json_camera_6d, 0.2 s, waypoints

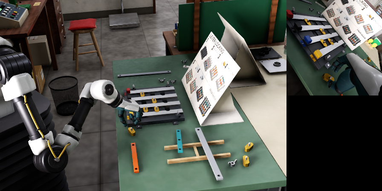R -55 112 1432, 5 86 50, 89 -27 38, 29, tips 15 25 125, 24 69 126, 6 69 125, -10 40 66, -21 39 60. Base. Camera 877, -5 -86 -51
{"arm": {"position": [-0.055, 0.112, 1.432], "rotation": [-0.462, -0.425, 0.778, 0.885, -0.274, 0.376], "gripper": 0.029, "thumb": [0.015, 0.025, 0.125], "index": [0.024, 0.069, 0.126], "middle": [0.006, 0.069, 0.125], "ring": [-0.010, 0.040, 0.066], "little": [-0.021, 0.039, 0.060]}, "base": [0.000, 0.000, 0.000]}

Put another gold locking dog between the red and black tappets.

{"arm": {"position": [-0.052, 0.139, 1.444], "rotation": [-0.462, -0.426, 0.778, 0.885, -0.275, 0.375], "gripper": 0.029, "thumb": [0.015, 0.026, 0.125], "index": [0.024, 0.068, 0.126], "middle": [0.006, 0.068, 0.125], "ring": [-0.010, 0.040, 0.066], "little": [-0.021, 0.039, 0.060]}, "base": [-0.001, 0.000, 0.000]}
